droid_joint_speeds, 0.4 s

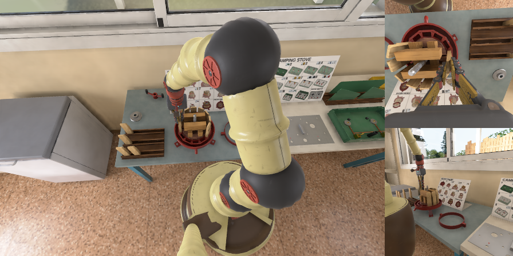R joints -8 0 36 106 0 38 26, 482 61 970, 0 0 -100, 31 95 0, 10. Torso joints 234. Base. Camera 36 168 1706, 44 -18 -88, -38 -93 0

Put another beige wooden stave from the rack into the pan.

[-0.01, 0.03, 0.03, 0.00, 0.00, -0.05, 0.01, 1.00, 0.000, 0.000, 0.000, 0.000]
